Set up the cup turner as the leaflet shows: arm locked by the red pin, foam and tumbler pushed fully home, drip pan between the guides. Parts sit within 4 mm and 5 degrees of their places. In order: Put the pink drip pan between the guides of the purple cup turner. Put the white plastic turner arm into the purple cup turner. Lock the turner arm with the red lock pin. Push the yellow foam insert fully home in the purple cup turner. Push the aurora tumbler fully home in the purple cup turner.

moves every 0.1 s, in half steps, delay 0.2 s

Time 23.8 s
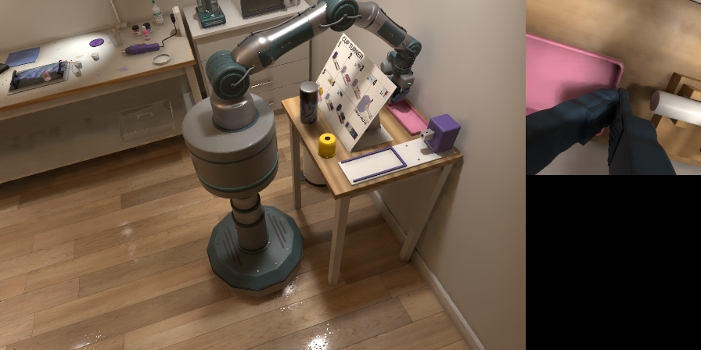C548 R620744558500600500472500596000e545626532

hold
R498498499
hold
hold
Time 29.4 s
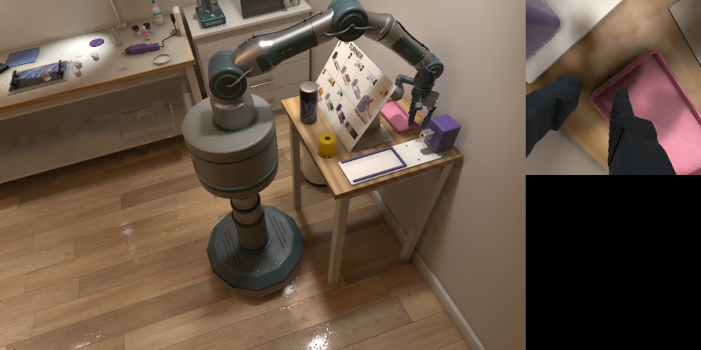C548 R627743520500600500422500562034e549623511

R498508501
R497508500
R497508500
R497510500
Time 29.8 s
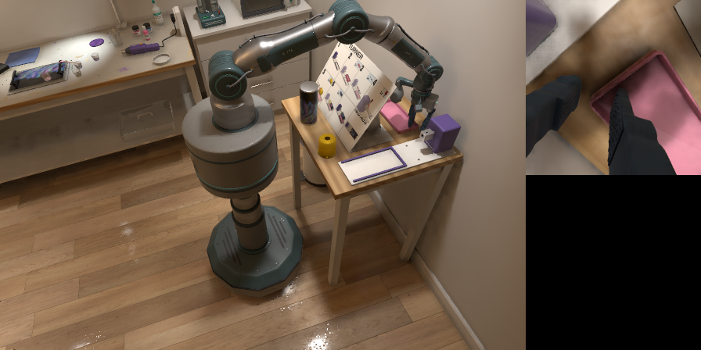C548 R627746520500600500422500562034e550625511

hold
hold
R498498501
hold
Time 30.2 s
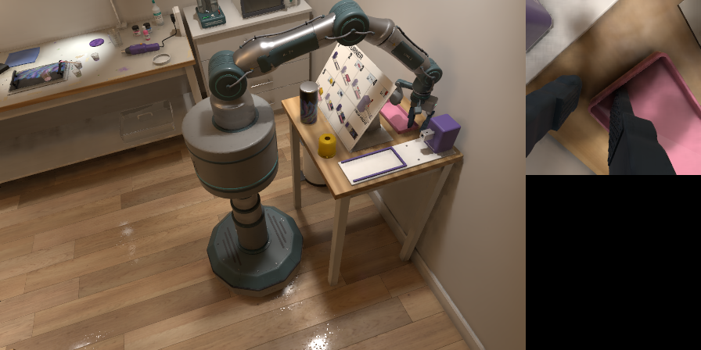C548 R627748519500600500422500562034e550627511

hold
hold
R496496501500498500466
hold
hold
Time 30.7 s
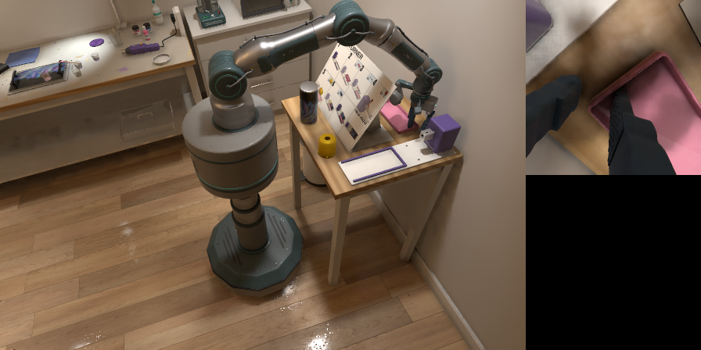C548 R628748520500600500422500562034e550627511

hold
hold
hold
hold
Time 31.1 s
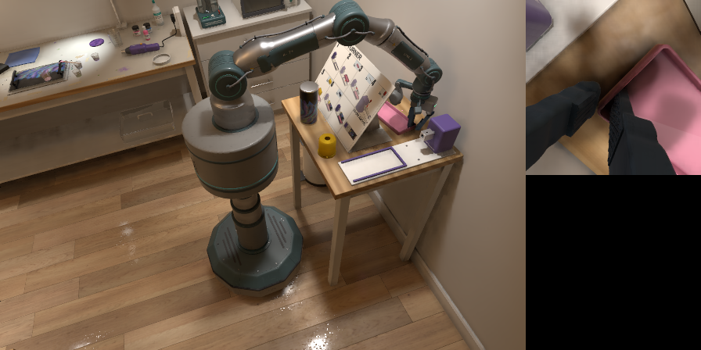C548 R627748520500600500422500562015e550627511

R497498500
hold
hold
hold
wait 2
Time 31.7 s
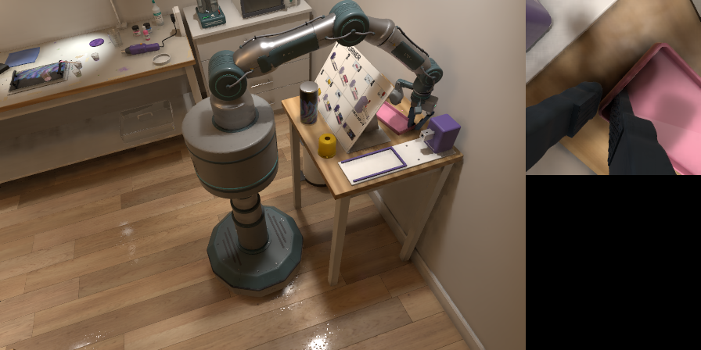C548 R627748520500600500422499562014e551627510

hold
R500496500
R500492500
R502488499
R502486499
R503484500
R501482502
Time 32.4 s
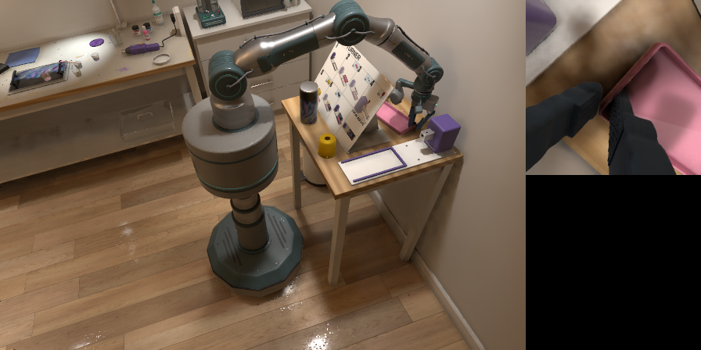C548 R628747519500600500422500562014e550627510

hold
R497494500
hold
hold
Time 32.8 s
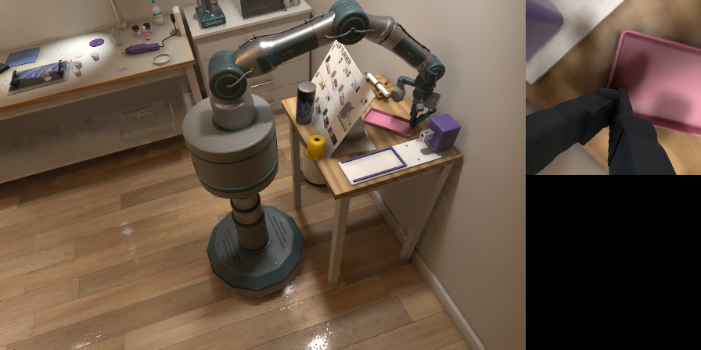C548 R629745519500600500422500562000e550626510

hold
hold
hold
hold
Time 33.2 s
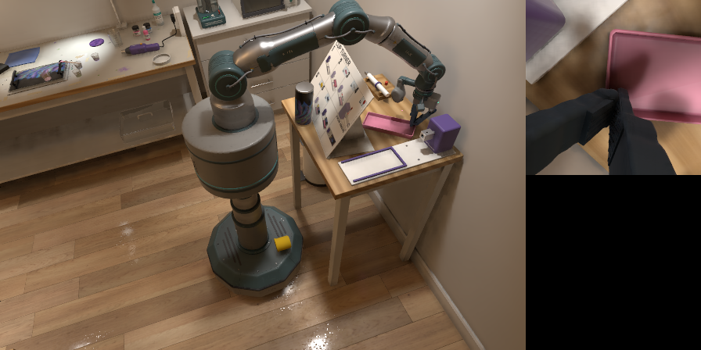C548 R629745519500600500421500562000e550626510

hold
hold
hold
hold
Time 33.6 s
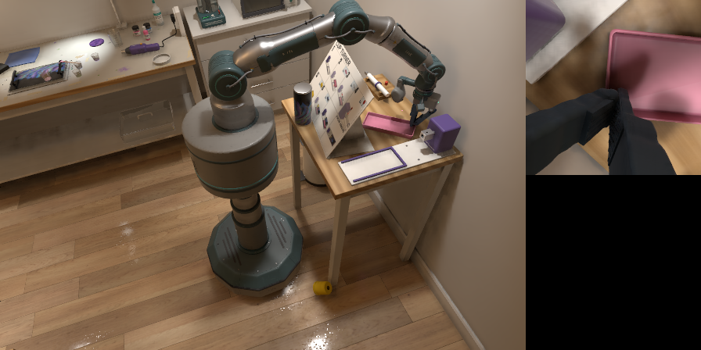C548 R629745519500600500421500562000e550626510

hold
hold
hold
hold
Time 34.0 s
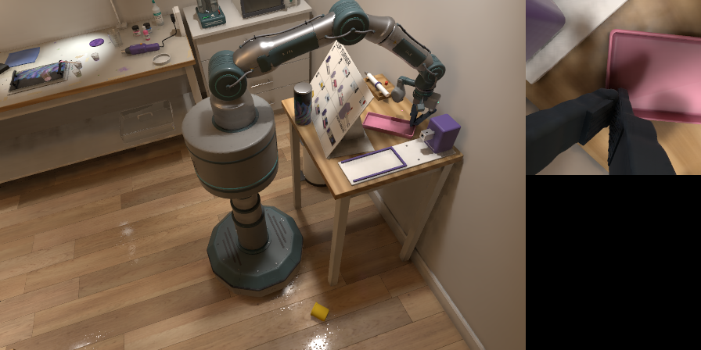C548 R629745519500600500421500562000e550626510

hold
hold
hold
hold
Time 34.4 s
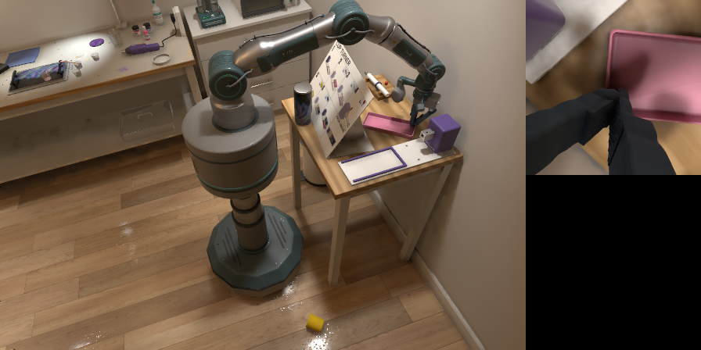C548 R629745519500600500421500562000e550626510

hold
hold
E503498
E521486
E550466
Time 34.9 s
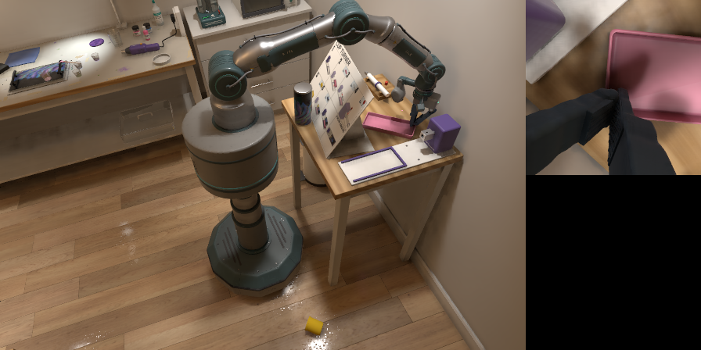C548 R629745519500600500421500562000e550626510

E578447
E590439
E579446
E551465
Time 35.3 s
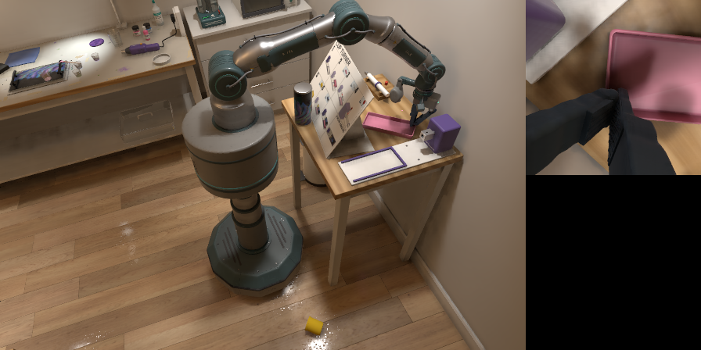C548 R629745519500600500421500562000e550626510

hold
hold
hold
hold
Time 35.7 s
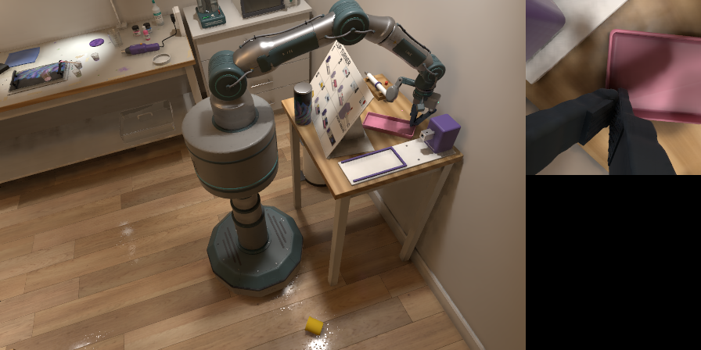C548 R629745519500600500421500562000e550626510

hold
hold
R497478500500500500530
R497456500
R497428500
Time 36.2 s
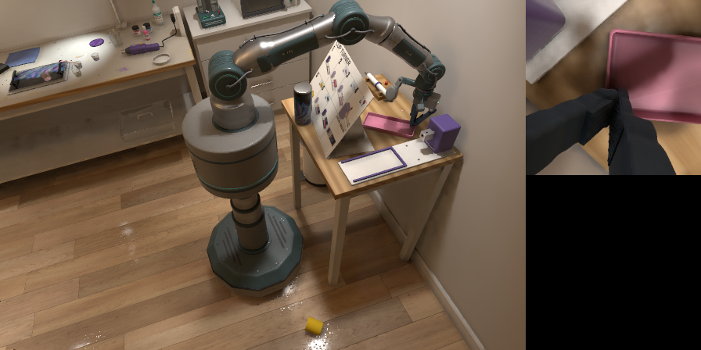C548 R629745519500600500421500562000e550626510

R493414501
R488422501500504500500
R480438500500506500500
R474436500500510500500
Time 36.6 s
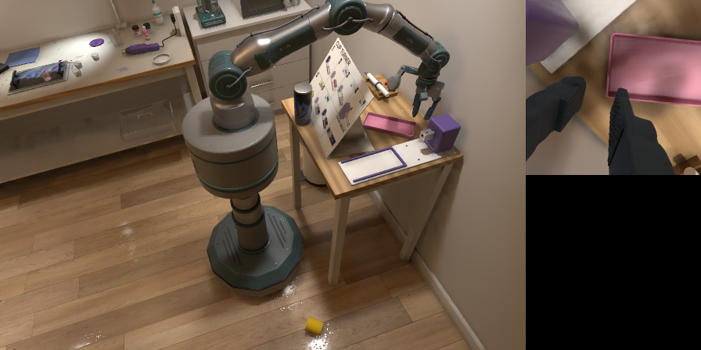C548 R628730519501600500421500562030e547618510

R469420500500514500500
R463408497498516501500
R462406497499514501500
R463406497501514501500
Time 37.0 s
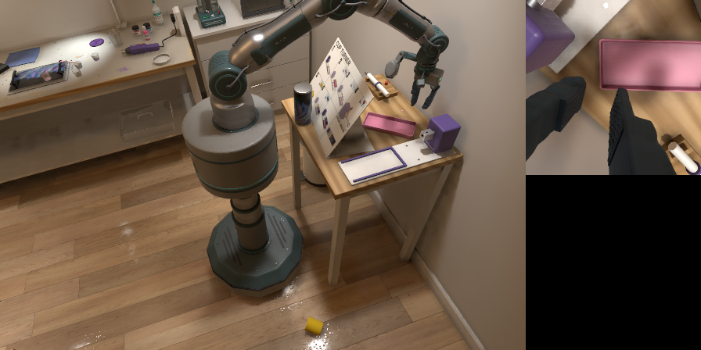C548 R623716519501600500427501568030e541605509

R463406498501514501500
R462406494500516503500
R461408495499516501500
R461412496499514502500
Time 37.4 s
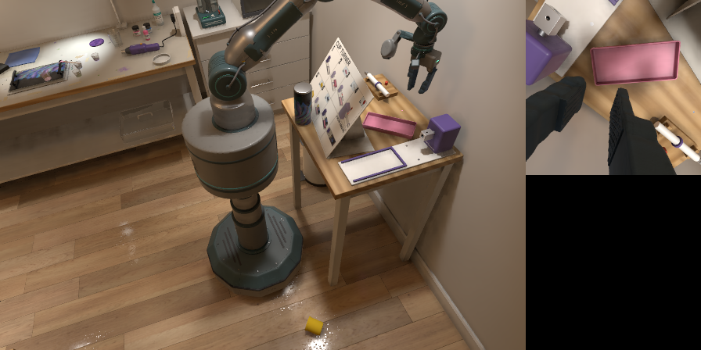C548 R616696518501600500435500576030e531591508

R463412499499514502500
R464412498500514500500
R462414498502514501500
R466428497501512503500
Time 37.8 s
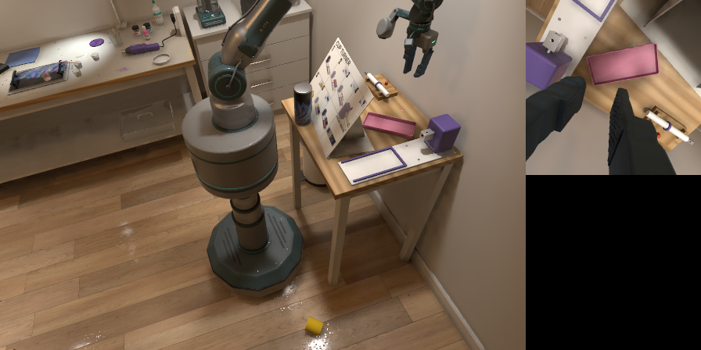C548 R609678517501600500443501582030e521580507

R478448498499510502500
R488474500
R495488501
hold
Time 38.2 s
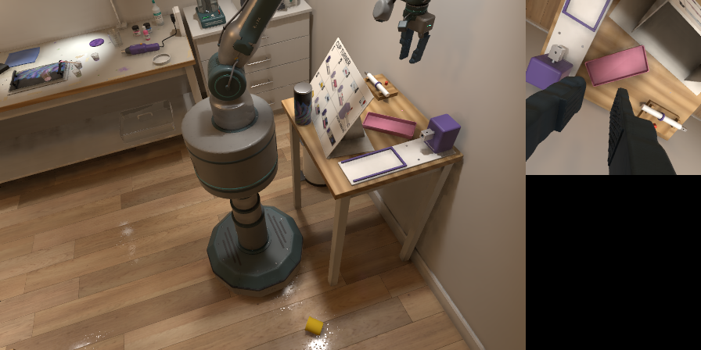C548 R603665517500600500450500587030e513573506

hold
R483498481
R468498459500502500500
R452496431
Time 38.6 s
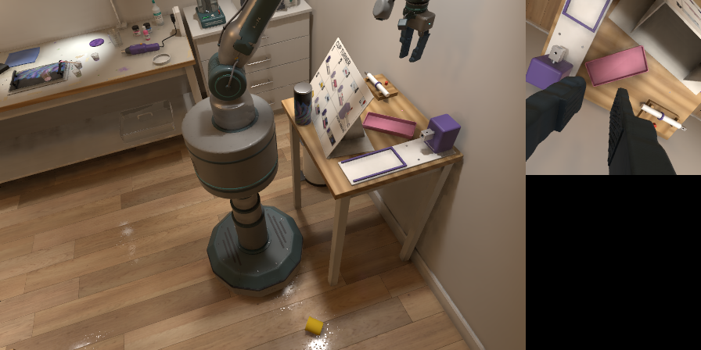C548 R603665516500600500450500587030e512573506

R442496416500504500500
R437496407500506500500
R437496408
R435496410500504500500
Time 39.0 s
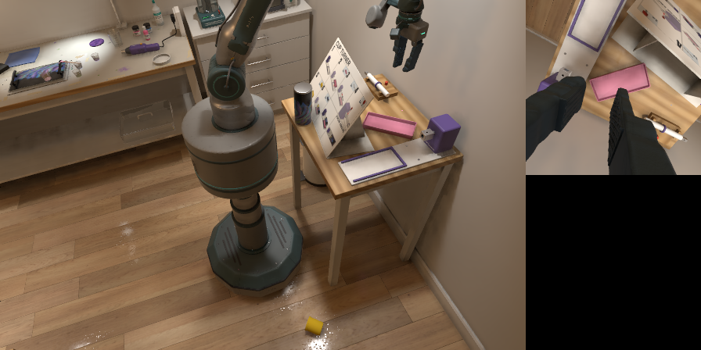C548 R593665501500600500452500588030e505568501

R433496413499504502500
R432496410497504501500
R433498407497504501500
R431496405499504502500
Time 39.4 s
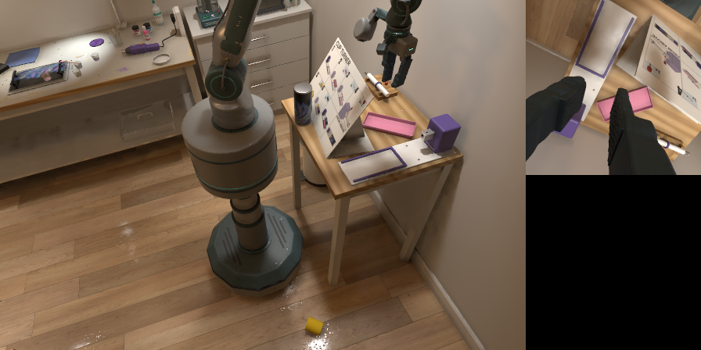C548 R580664482500600501455499589030e494563495

R432494402499504502500
R432496402497506501500
R433498404
R434498405497504501500
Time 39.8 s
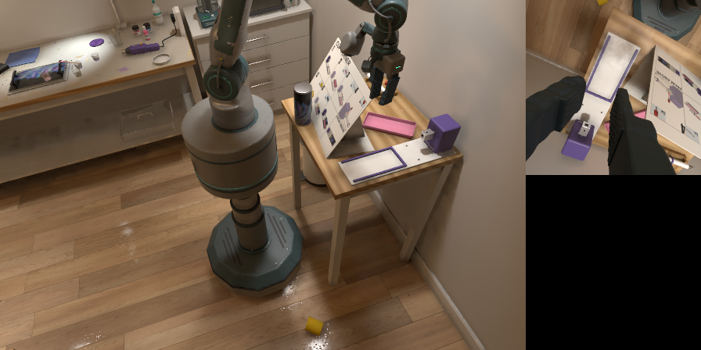C548 R566664462500600501458499591030e485560490

R435500407499504502500
R434500407499504502500
R436498406497504501500
R436496407497506501500
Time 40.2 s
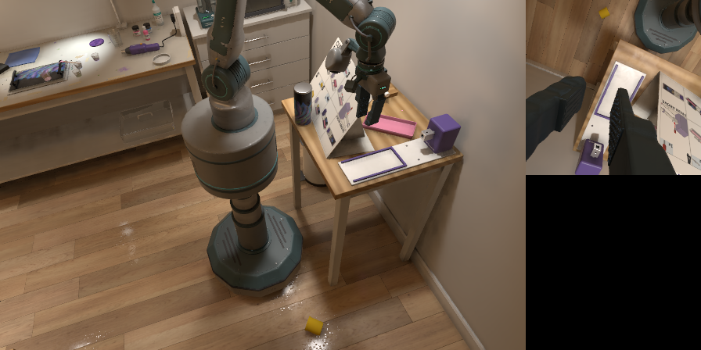C548 R553665442500600501461499592030e479559485

R436498406
R433498404497504501500
R434500407497504501500
R444498424497504501500
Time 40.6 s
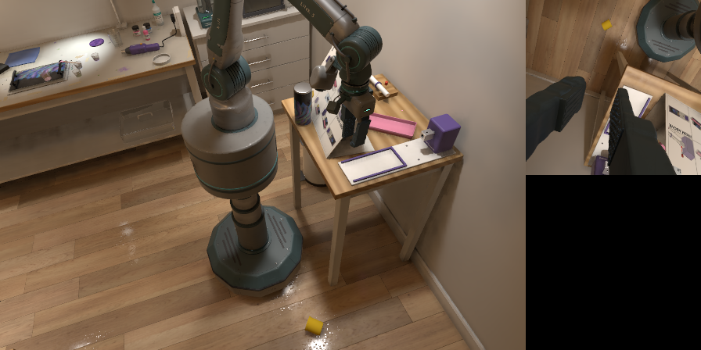C548 R540665423501600501463499593030e476559480

R461496446
R480496473
R493498491
hold
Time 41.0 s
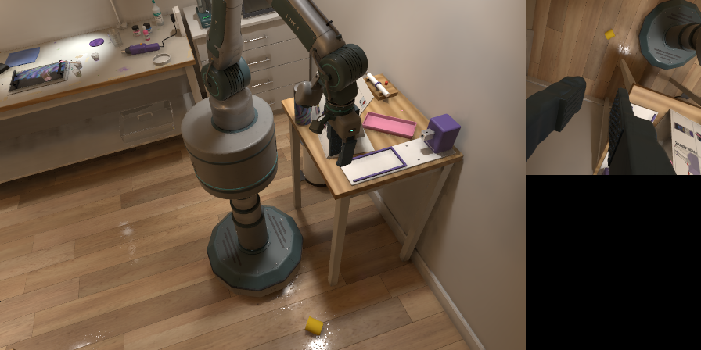C548 R530665408501600501465499594030e474560474

hold
E498498
E481483
E453457
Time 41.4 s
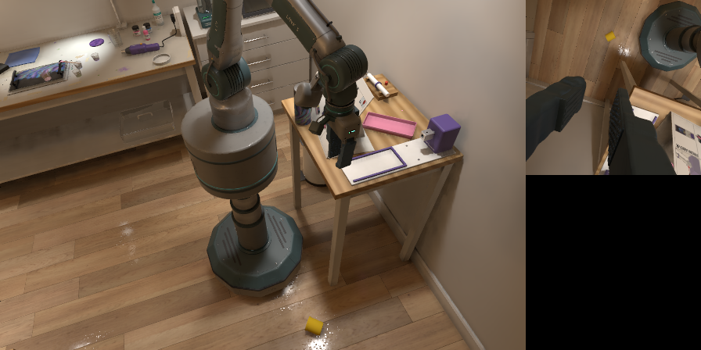C548 R530665408500600500465500594030e475560474

E424430
E410417
E419425
E446451
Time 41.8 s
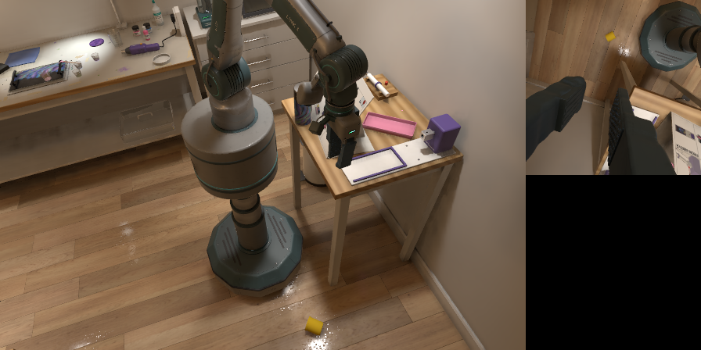C548 R530665408500600500465500594030e475560474

hold
hold
hold
hold
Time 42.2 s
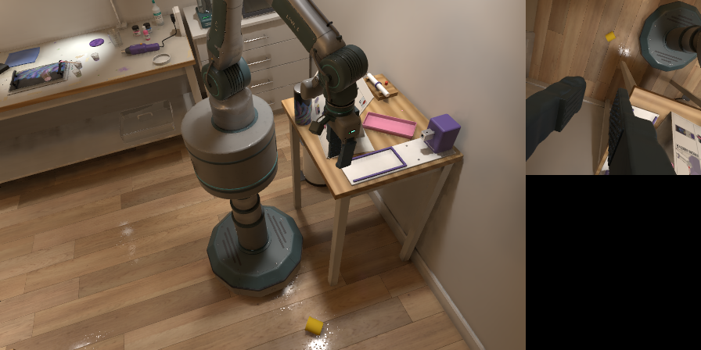C548 R530665408500600500465500594030e475560474

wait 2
E500503
E500521
E500551
E500585
E500610
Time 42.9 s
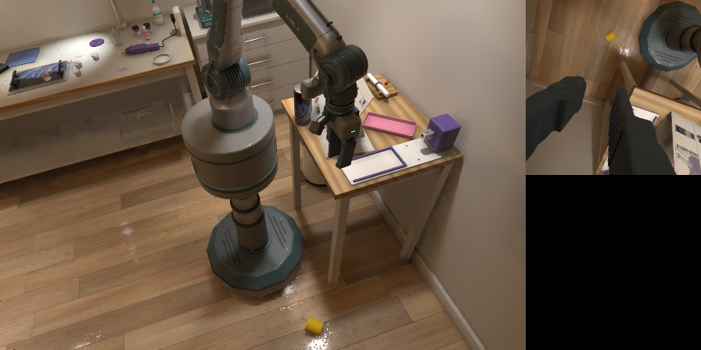C548 R530665408500600500465500594030e475560474

E500619
E500609
E500581
hold
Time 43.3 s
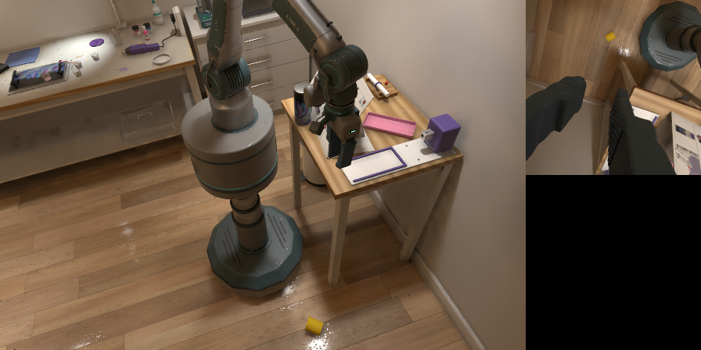C548 R530665408500600500465500594030e475560474

hold
hold
hold
hold
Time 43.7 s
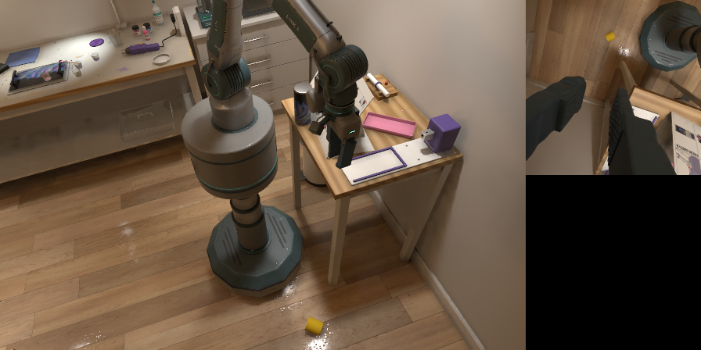C548 R530665408500600500465500594030e475560474

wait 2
R508498520500504500486
R522498540500508500500
R541500563500510500500
R554500579500512500500
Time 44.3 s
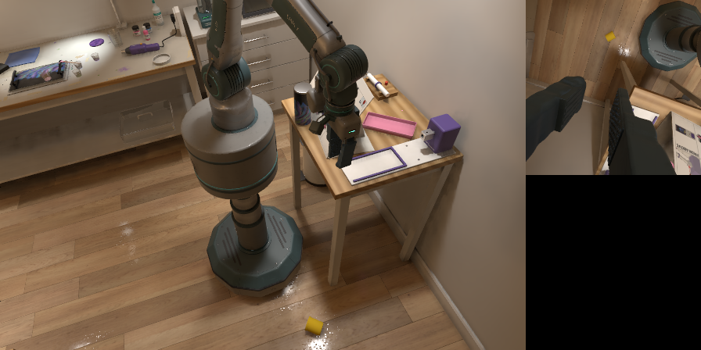C548 R530665409500600500466500594029e475560474

R559500586500514500500
R557500585501514498500
R554500584501514498500
R552498584502514499500
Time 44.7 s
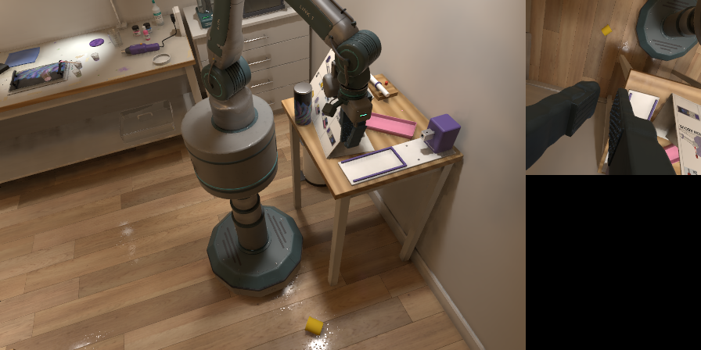C548 R541665424499600500475500597016e477559480

R554500585502514498500
R556502583502512498500
R556504583500512498500
R558502584500514498500
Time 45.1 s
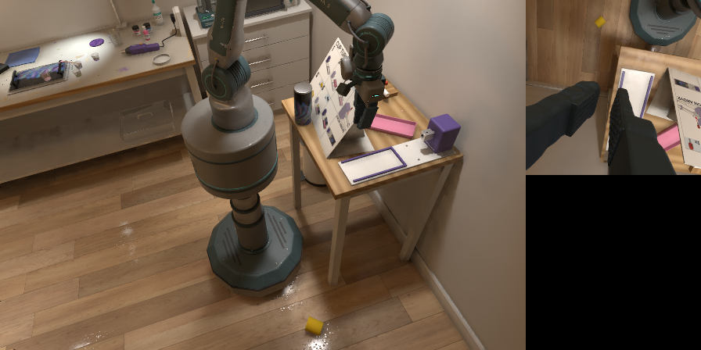C548 R553666441499600500485500599016e480559484

R557498587502514498500
R557496585502514498500
R558498583502514498500
R560500584502514498500
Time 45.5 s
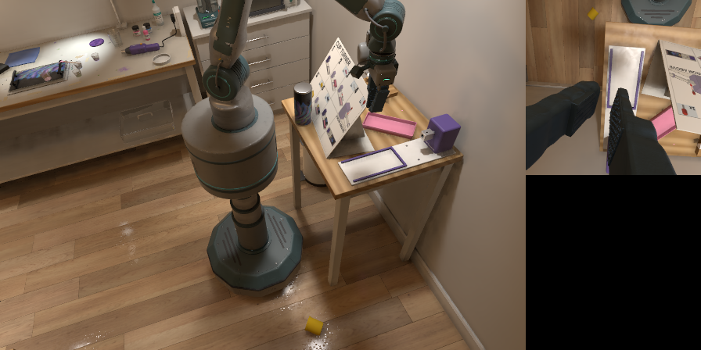C548 R566667459499600499495501600016e485560488

R558502584502514500500
R556502585502514500500
R556502585502514498500
R557502586502514498500
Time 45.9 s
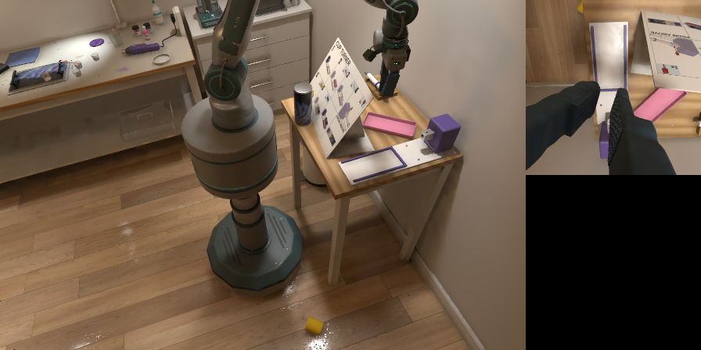C548 R578667476499600500505500600016e493563492

R555508585500514498500
R551516586500514498500
R547528584502514498500
R543538580502516500500
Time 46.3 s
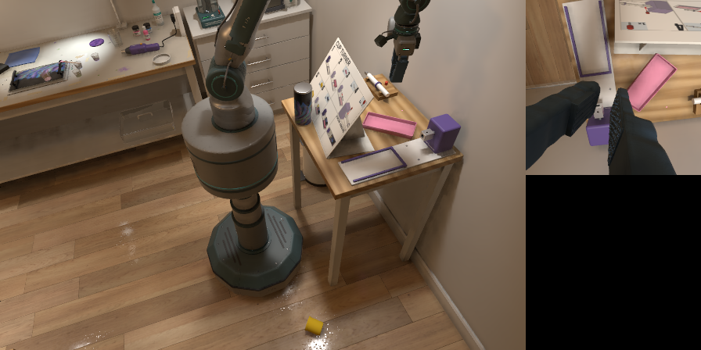C548 R591668494499600500515500599016e503567497

R540546575502518500500
R539550577501518498500
R538552577501518498500
R536554575501518497500
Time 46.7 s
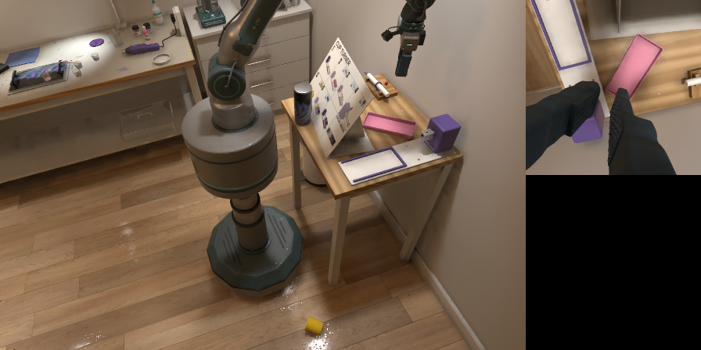C548 R601676511499600500527501596016e514574504

R533556571501518497500
R532560565501518497500
R525568553502514499500
R517578536502508499500
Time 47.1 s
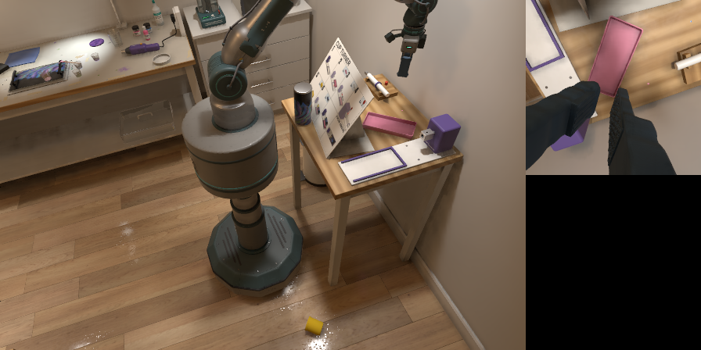C548 R609688526499600500539500592016e523583511

R507590519
R499596507
R496600500
R496598500
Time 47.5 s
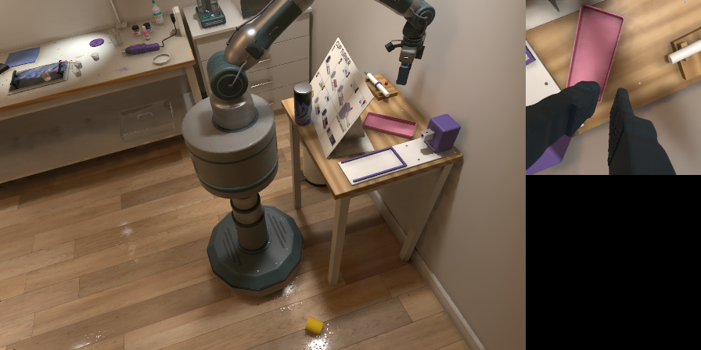C548 R613704535499600500546500589016e532593516

R497598499
R498594501
R498578501
R498558501
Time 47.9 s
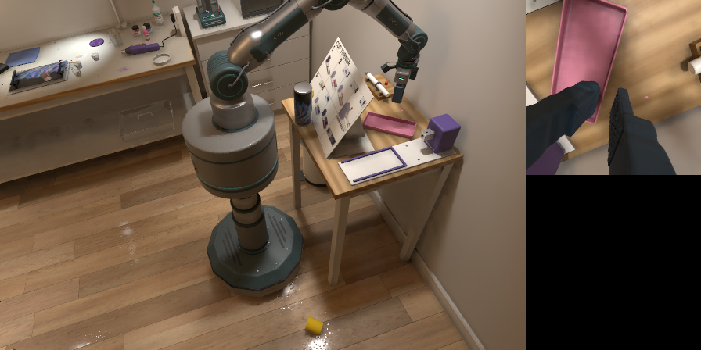C548 R613726535499600501546500589016e539603518

R498528501
hold
R497496499
hold
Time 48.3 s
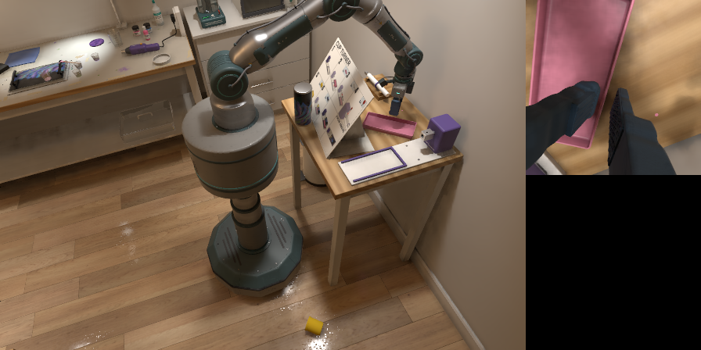C548 R613739535500600501546500589016e543611519

hold
R496502500
R494506501
R493508499497500499500
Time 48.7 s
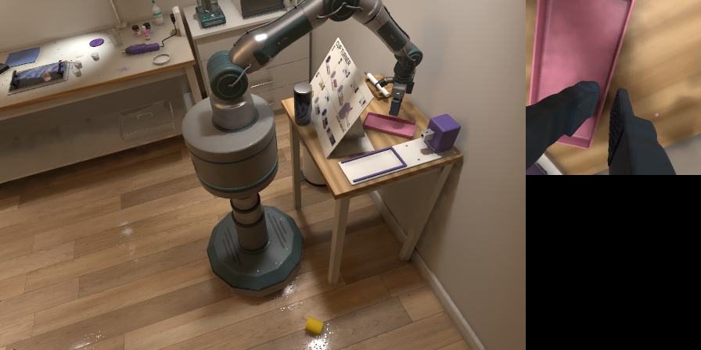C548 R613739535500600501546499589016e543611519

R493508499
R493508499
R492508497
R495508498500498500500
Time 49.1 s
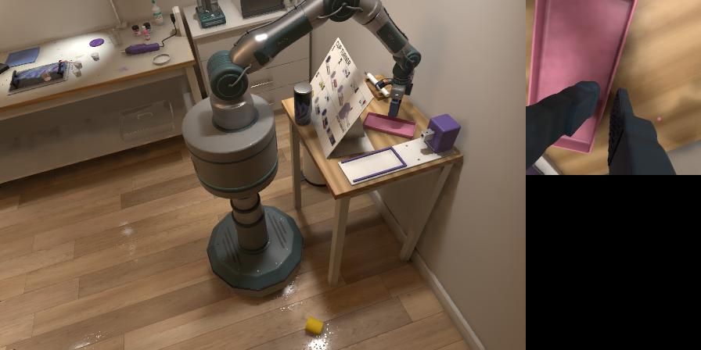C548 R612741535500600500546500589016e543612520

R496508500
R498508501
R497508499
R497508499
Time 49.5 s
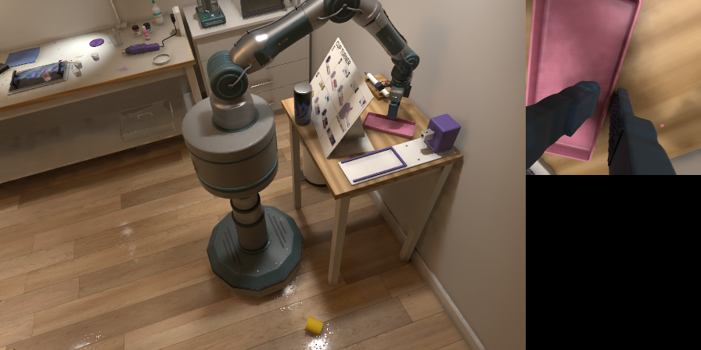C548 R611743535500600500545500589016e543613520

R496510500
R496510502
R498508501
R498504501
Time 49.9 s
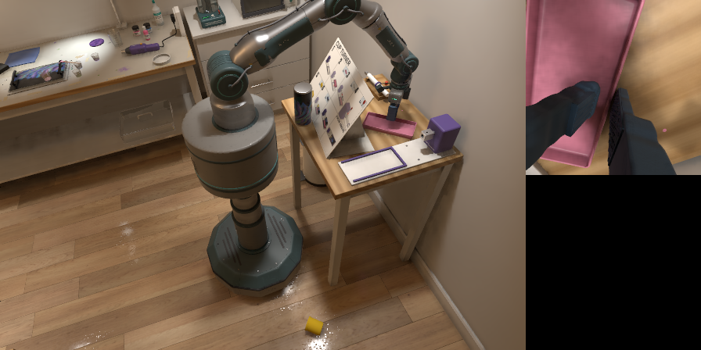C548 R611746534500600500545500589016e544614520

R497502499
hold
R497500499
R497500499
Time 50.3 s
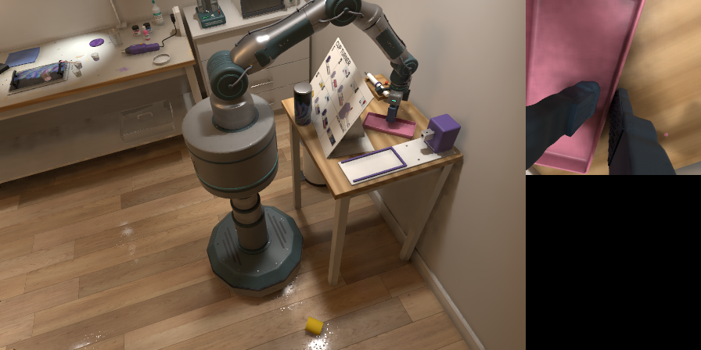C548 R611748535500600500545500589016e545616520

hold
hold
R498500501
hold
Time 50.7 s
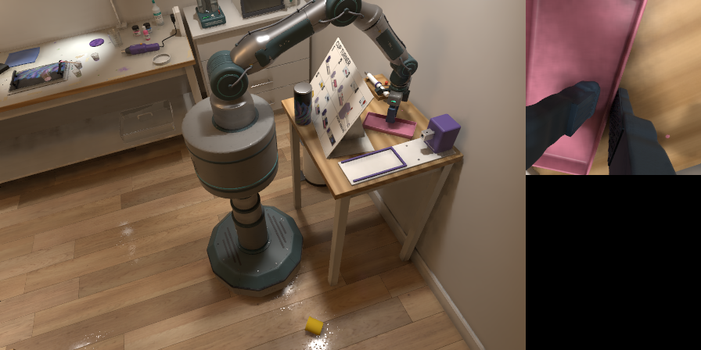C548 R611748534500600500545500589016e545616520

R498500501
hold
R497500499
hold
hold
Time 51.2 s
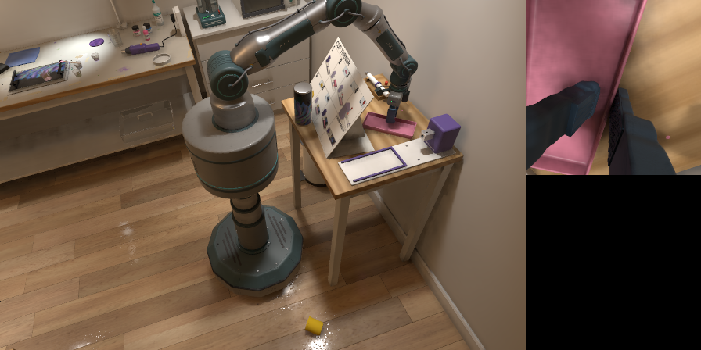C548 R611749535500600500545500589016e545616520

R498500501
hold
R498500501
hold
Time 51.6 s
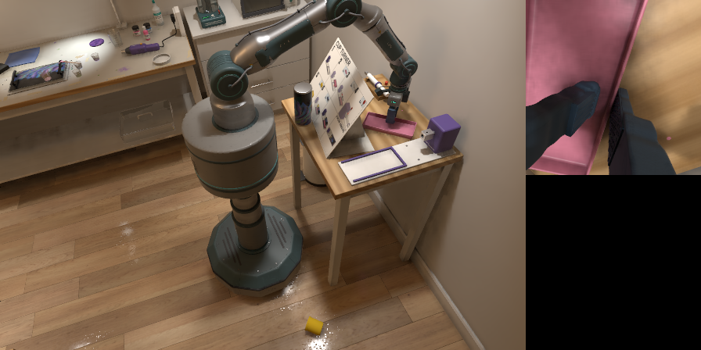C548 R611749535500600500545500589016e545617520

R497502499
hold
R498498501
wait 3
R497498499
hold
R497498499500500500484
hold
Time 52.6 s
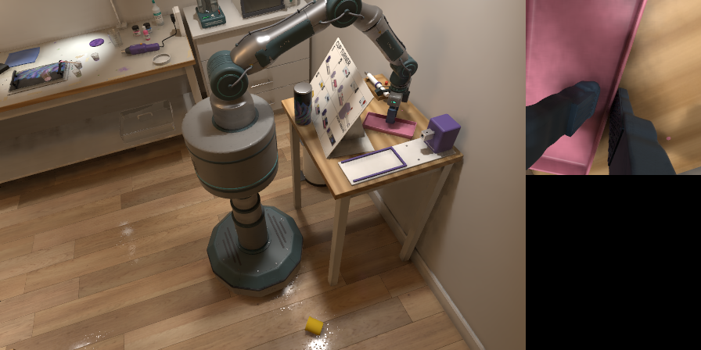C548 R611749535500600500545500589016e545617520

hold
hold
hold
hold
